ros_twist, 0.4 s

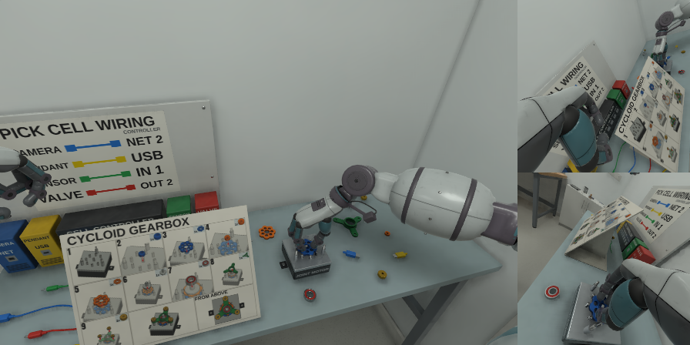R 539 -395 946, 0 0 -100, 46 89 0, 14, tips 22 41 153, 34 76 155, 9 76 154. L 643 217 1228, 0 0 -100, -65 76 0, 8, tips 24 -38 133, 26 -79 136, 9 -54 93. Base. Camera 130 -37 1552, 75 -35 -55, -42 -91 0

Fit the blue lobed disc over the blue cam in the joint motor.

right_twist: {linear: {x: 0.001, y: 0.005, z: 0.003}, angular: {x: 0.00, y: -0.01, z: 0.19}}
right_gripper: {position: 0.016}
right_thumb: {thumb_x: 0.000, thumb_y: 0.000, thumb_z: 0.000}
right_index: {index_x: 0.000, index_y: 0.000, index_z: 0.000}
right_middle: {middle_x: 0.000, middle_y: 0.000, middle_z: 0.000}
left_twist: {linear: {x: 0.000, y: 0.000, z: 0.000}, angular: {x: 0.00, y: 0.00, z: 0.00}}
left_gripper: {position: 0.008}
left_thumb: {thumb_x: 0.000, thumb_y: 0.000, thumb_z: 0.000}
left_index: {index_x: 0.000, index_y: 0.000, index_z: 0.000}
left_middle: {middle_x: 0.000, middle_y: 0.000, middle_z: 0.000}
cmd_vel: {linear: {x: 0.000, y: 0.000}, angular: {z: 0.000}}
